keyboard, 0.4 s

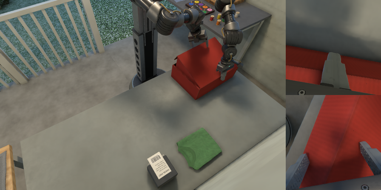R 373 793 976, 41 91 2, 86 -38 -33, 91. L 500 883 742, 9 97 -23, -85 -5 -53, 0. Base. Camera 1777, -4 82 58, 100 5 0

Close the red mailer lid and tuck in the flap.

R> d1 r1 s2 x1
